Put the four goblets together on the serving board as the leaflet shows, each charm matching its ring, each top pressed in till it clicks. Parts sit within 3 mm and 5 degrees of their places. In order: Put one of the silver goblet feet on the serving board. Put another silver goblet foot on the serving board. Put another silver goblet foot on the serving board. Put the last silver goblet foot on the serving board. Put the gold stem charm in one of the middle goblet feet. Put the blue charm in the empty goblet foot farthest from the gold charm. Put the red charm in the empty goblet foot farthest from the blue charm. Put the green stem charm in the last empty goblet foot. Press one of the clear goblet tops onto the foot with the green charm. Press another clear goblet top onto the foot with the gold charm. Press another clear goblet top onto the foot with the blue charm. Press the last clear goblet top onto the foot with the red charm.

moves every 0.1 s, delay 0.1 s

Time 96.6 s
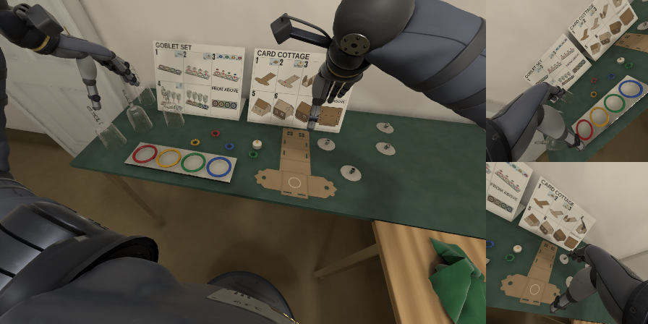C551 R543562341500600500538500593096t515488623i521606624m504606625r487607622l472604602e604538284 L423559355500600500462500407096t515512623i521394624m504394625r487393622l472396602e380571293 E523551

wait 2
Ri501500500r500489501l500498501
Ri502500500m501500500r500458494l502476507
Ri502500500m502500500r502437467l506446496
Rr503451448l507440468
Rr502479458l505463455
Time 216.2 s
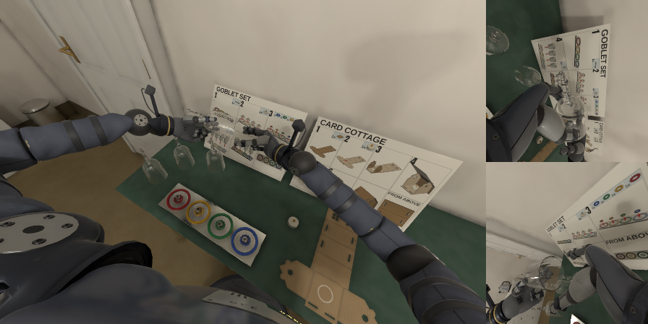C551 R501604364403507522523533591096t515487623i523604625m506607626r490540566l479539560e592607270 L477598372599498511505417445060t516492624i524417626m506417625r490457556l478458551e379559295 E520551

hold
R493494506500498499500
R485489511500497498500
R480489512500498498500
R480492510500498498500t500506502i500496501m500496500
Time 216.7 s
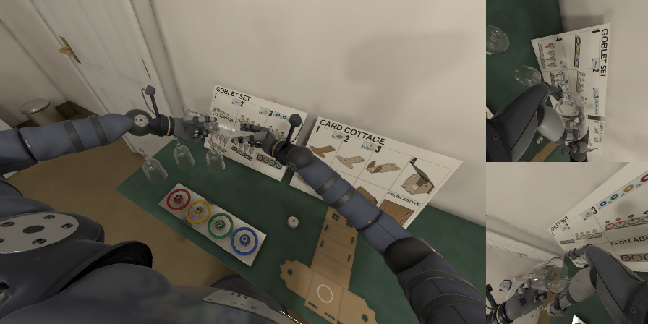C551 R496601367402509519521533592096t515487623i523604625m506607626r490540566l479539560e588603275 L477598372599498511505417445060t516492624i524417626m506417625r490457556l478458551e379559295 E520551

R485494507m500495500
R491497504t500509501i500493500m500492500
R494498502t500512500i501494499m500489500
R496498501t500510500i501494499m500488500
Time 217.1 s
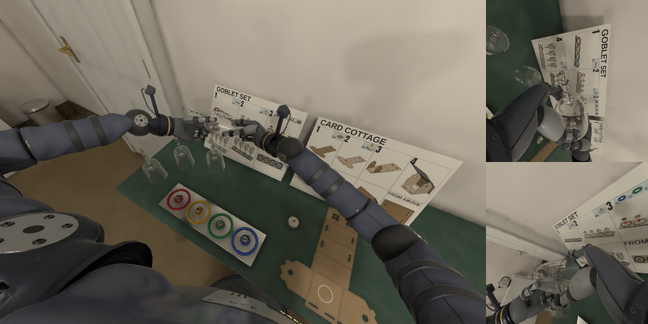C551 R490599370402510518520533592086t515496625i523596627m506599625r490540566l479539560e584602279 L477598372599498511505417445060t516492624i524417626m506417625r490457556l478458551e379559295 E520551

R498499501t500510500i500492499m500488500
Rt500503500i500499500m500498500
Rt501516500i499495500m500495499r500500498l500501498
Rt502531497i499488500m500488498r500500497l501500497
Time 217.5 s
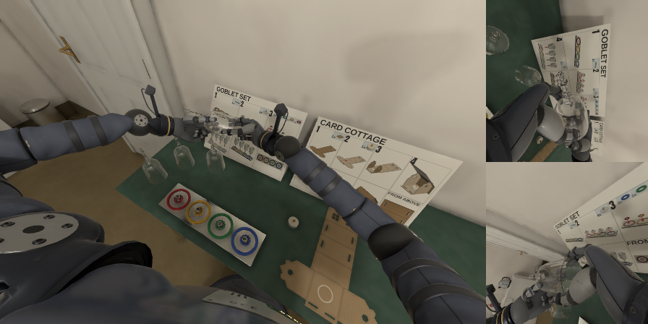C551 R489599370402510518520533592072t515504624i524590626m506590626r490540566l479539560e583602279 L477598372599498511505417445060t516492624i524416626m506416626r490457556l478458551e379559295 E520551

Rt502539494i499482500m500482497r500500497l501500497
R500500500r500500497l501500497 Lt501471496m500516496
Rt502540492i498479498m499479496r500500497 Lt501478498i499510499m500512498
Ri498479498r500500497l500500498 L499500499t500493500i499503500m500504500
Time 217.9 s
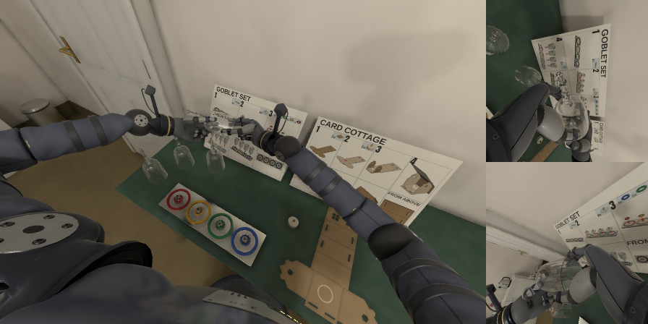C551 R489599370402510518520532592068t515507625i524589626m506590625r490540562l479539556e583602279 L477598372599499511505417445060t516492624i524416626m506416625r490457556l478458551e379559295 E520551

Rt502539492r500500497l500500498 L497500499t500501500i500499500m500499500
R502501499t503538493i499481499m500480497l500501498 L492499499t500502500i500498500m500498500
R506501498t502536494i499482499m500482497r500501498l500501498 L486499499t500503500i500497500m500497500
R512502496t502533495i499484499m500483497r500501498 L474500497t500504500i500496500m500496500
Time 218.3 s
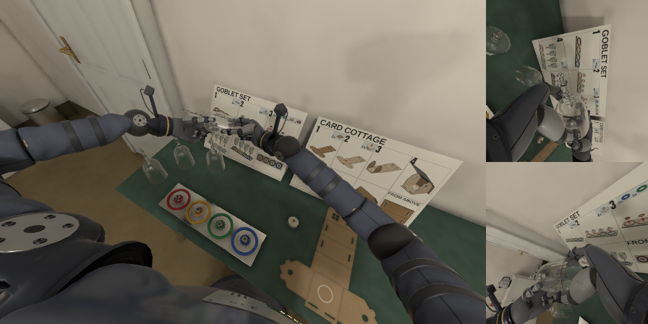C551 R490599370402510518520533592067t515506625i524589626m506589625r490540559l479540553e584602278 L475598372599498511505417445065t516494624i524414626m506414626r490457556l478458551e378557293 E520551

R517503494t502531496i498485500m500484498l500501499e517497494 L465501495t500510500i500489500m500489500r500502504l500501504
R519504493t501529496m500485498r499501499l500501499 L467500496t499512500i500489500m500487500l500501503
R518505490t501528496i499486499 L473499497i499491500r500502507l501502505
R511507478r500501499l500501499 L471499494500502500500m500496499r500500504l500500503
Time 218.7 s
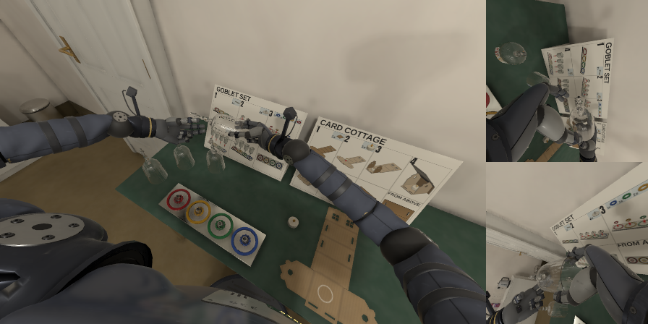C551 R496600368402510518521532592068t515506625i524589626m506589625r490541557l479541552e590601276 L462598371599499511505417445085t516504625i524403626m506404626r490459559l478459553e375551288 E520551

R502505466500499499500t501529496r500501499 L466496488500505500500t500499500r500500504l500500503
R495502464502497495500t502528497r500501499 L471488474500509500500t500499500l500500502
R492499469505495492500 L480481461500512500500r500500502
R492499476507492489500t501526497i499487500m500487498r500501500 L488481455500515500500r500500502l501500501
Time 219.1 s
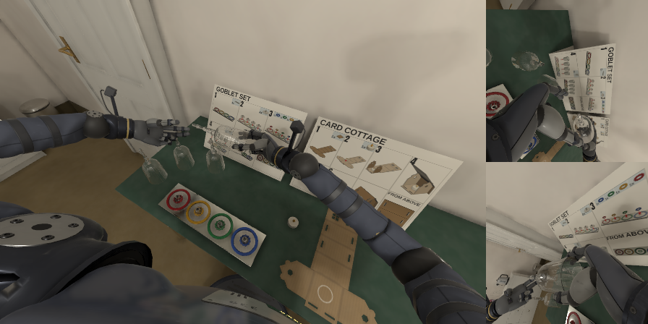C551 R498603354402515516520529594068t515506624i524589625m506589625r490542556l478542551e595607267 L449594362600499502500416445092t515506625i523399626m506400625r490459564l478460558e372541277 E520551

R494499482507491486500t501525497i498488500e514483508 L492485453500516500500l501500501
R494498486507491486500e514480512 L493490452500517500500r500501501e496495473
R494499486507491486500t501524498 L492495451500519500500l500501501e496503474
R493498486508491486500i499488500 L491503451500520500500e497505480
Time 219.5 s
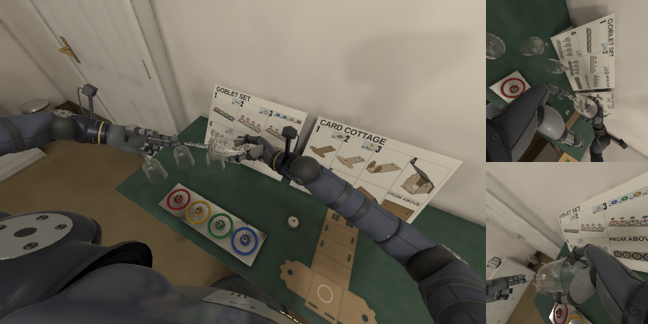C551 R495603346405530507513517598068t515506624i524589625m506589625r490543556l478542551e599602270 L445588343598499482489417446092t515507624i523399626m506400625r490459566l479460559e371537268 E520551

R493498486508491486500 L490512452499520500500e498502488
R494498487507491486500 L490523457499519500500
R495499488507491485500t501526498i499488500 L492533463500519500500
R494499489507491485500t501527497i499487500 L494542467500519500500
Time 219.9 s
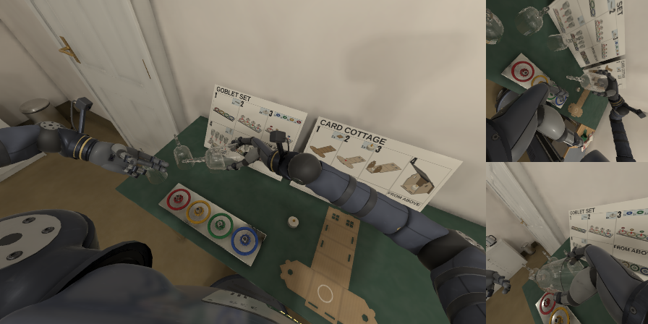C551 R493603340413549500502504600068t515506624i524589625m506589625r490543556l478542551e602594274 L441593322589498455474416452092t515507624i523399626m506400625r490460566l479461559e370538262 E520551

R494498489507491486500 L496545470500519500500
R494498488507490486500t501529497m501486499 L497545471500518501500
R495499488507491486500i499486500 L497544472500516501500
R495499488508491486500 L497540475500514501500
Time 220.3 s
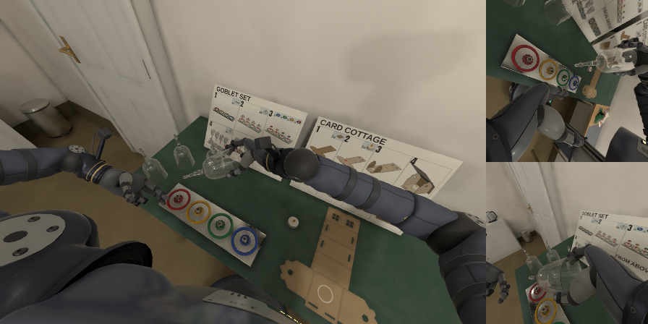C551 R491603335426568495488494599068t515506624i524589625m506589625r490543556l478542551e603585280 L438612307574498432462416461092t515507624i523399626m506400625r490460566l479461559e371543271 E520551

R494499487508491486500m500485498 L497535480501511501500
R494499487507491486500t502530496 L497527487501508500500
R494499487507491485500 L498519491500505500500
R494499488507491485500 L499511495500503501500
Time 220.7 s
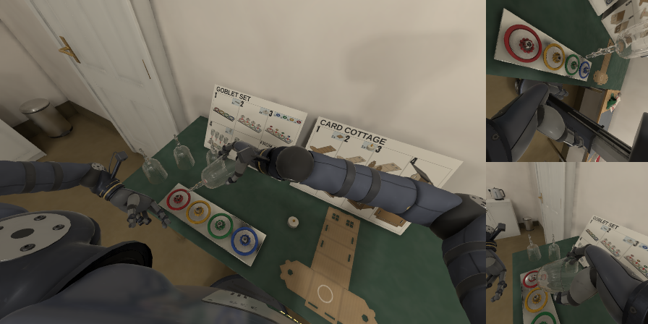C551 R489604329443582495472486595068t514506624i524589626m506589625r490543556l478542551e601578285 L436627297561498421455417468092t515507624i523399626m506400625r490460566l479461559e372549280 E520551

R493500487507491486500e490478513 L500505497
R494500487507491486500e489478513
R493500487508491486500e487480513 L500500499
R493501487507491486500t503529497 L500500500
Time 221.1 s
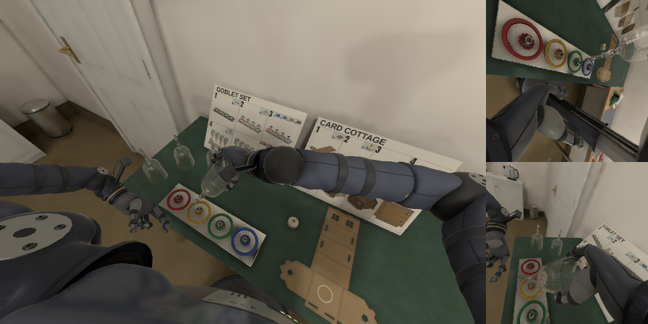C551 R487604324463593499456484589068t514506624i524589626m506589625r490543556l478542551e596569290 L436631296559498419455416469092t515507624i523399626m506400625r490460566l479461559e373550282 E520551

R493501487507491486500
R493502486507491486500
R493503485508491486500
R493504485508491486500
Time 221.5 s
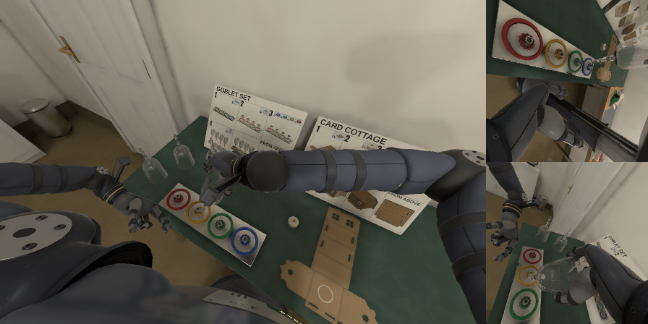C551 R485605317486599508440485578068t515506624i524589626m506589625r490543556l478542551e587559297 L436630296559498419455416469092t515507624i523399626m506400625r490460566l479461559e373550282 E520551

R493505485507491485500
R493506486507492485500
R493508486507492486500e476502507
R494509488507492488500e480515504
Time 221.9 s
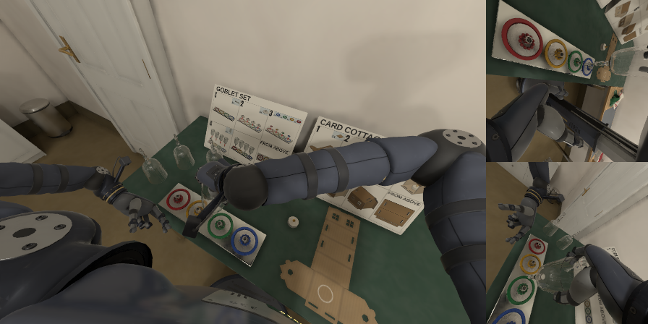C551 R483607312506598519427491568068t516506625i524589626m506589625r490543556l478542551e577555300 L436630296559498419455416469092t515507624i523399626m506400625r490460566l479461559e373550282 E520551

R496510491506493489500e483517502
R497509494504495492500e487513501
R498508496503496494500e492512500
Re496510499
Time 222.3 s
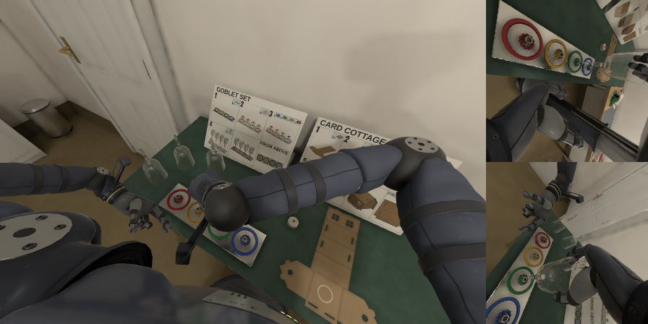C551 R481612308517595528420497560068t516506625i524589626m506589625r490543556l478542551e571562301 L436631296559498419455416469092t515507624i523399626m506400625r490460566l479461559e373550282 E520551

R500502499501499499500
Re499506499
R500500500500500500500
hold
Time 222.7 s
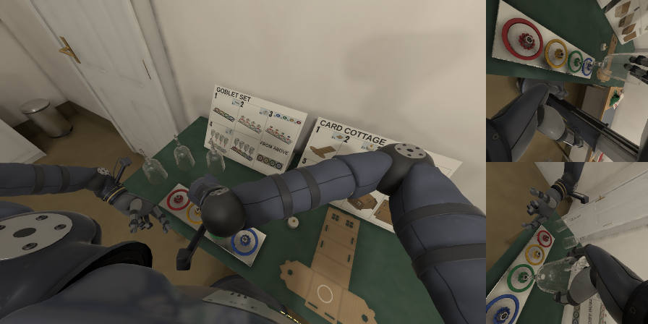C551 R481613308519594529419498559068t516506625i524589626m506589625r490543556l478542551e570564300 L436631296559498419455416469092t515507624i523399626m506400625r490460566l479461559e373550282 E520551

hold
R500502500499500500500e500506499
R500503500498500500500t501529497e501511498
R500503501e502513497
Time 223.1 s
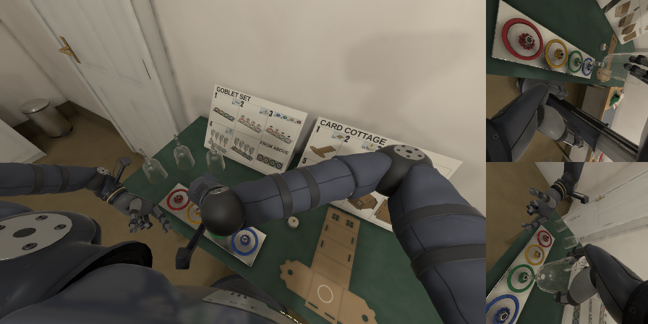C551 R481613308519594529419498559068t516506625i524589626m506589625r490543556l478542551e570565300 L436631296559498419455416469092t515507624i523399626m506400625r490460566l479461559e373550282 E520551

R501503500e501512497
R501502500t501531496i498485500m500484498e501507498
Rt501532495i498484499m500484497
Rt501533495m500483497
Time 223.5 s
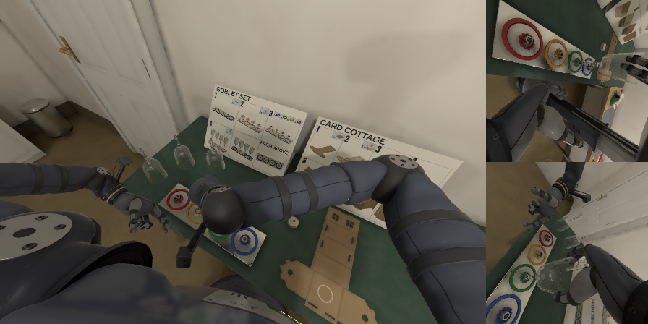C551 R481614308519594527419499559068t515506625i524589626m506589625r490543556l478542551e571570299 L436631296559498419455416469092t515507624i523399626m506400625r490460566l479461559e373550282 E520551

hold
Rt501532495
R500501499e500505499
R500502499t501531496i498485500m500485498e500511498
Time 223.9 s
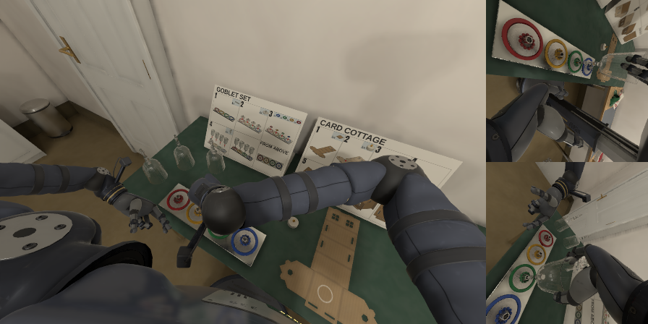C551 R481615308519594527419499559067t515506624i524588625m506589625r490543556l478542551e571570299 L436631296559498419455416469092t515507624i523399626m506400625r490460566l479461559e373550282 E520551

R501504499t501530496i498486500e501513497
R501505500t501528497m500486498e501513496
R500506500e501514495
R500507500e500513495
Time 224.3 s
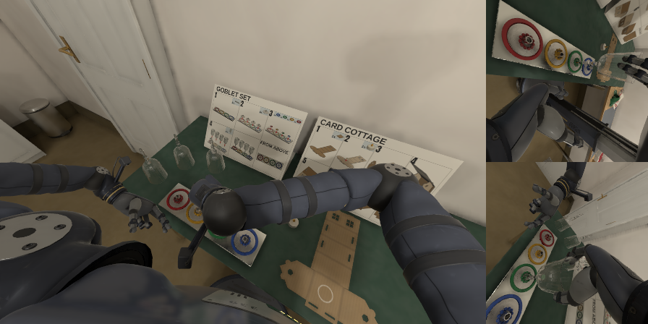C551 R481616308519594527419499559068t515506624i524589626m506589625r490543556l478542551e571575298 L436631296559498419455416469092t515507624i523399626m506400625r490460566l479461559e373550282 E520551

Re500508497
R500501500
hold
hold
R500503500e500506498
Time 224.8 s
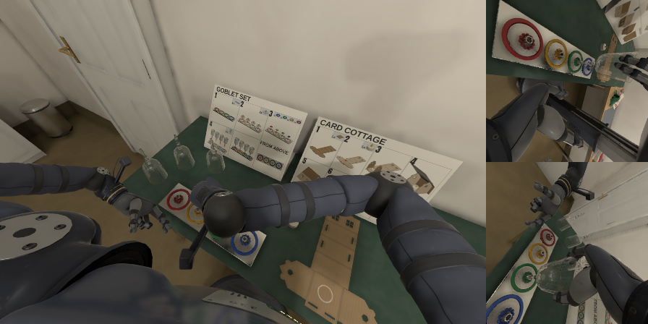C551 R481618308519594527419499559068t515506624i524589626m506589625r490543556l478542551e571579296 L436631296559498419455416469092t515507624i523399626m506400625r490460566l479461559e373550282 E520551

R500506500t501529496e500512496
R500508500e500514495
R500508500e500513494
R500507500e500513494
